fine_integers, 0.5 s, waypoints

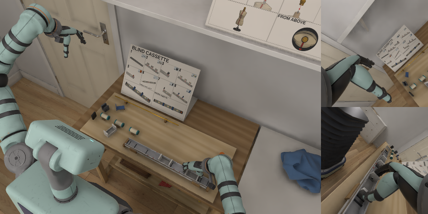R 441 -267 61, 1 1 -100, -1 100 1, 56, tips 12 6 104, 17 74 106, 4 74 105. L 484 309 504, 0 0 -100, -100 0 0, 81, tips 13 10 103, 18 -89 104, 3 -90 105. Base. Camera -35 -375 1128, 54 31 -78, 50 -87 0
44125,-26691,6088,-161,31334,188,5573,1244,604,10446,1733,7431,10593,366,7442,10512,48428,30947,50441,22208,-22195,-6,8060,1270,1033,10331,1783,-8903,10426,344,-8953,10525,0,0,0

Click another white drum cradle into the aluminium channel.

44190,-26526,6302,-177,31348,181,4058,1468,3708,9848,1740,5889,10499,410,6400,10406,48461,30919,50461,22203,-22189,13,8060,1270,1033,10331,1783,-8903,10426,344,-8952,10525,-9,3,0
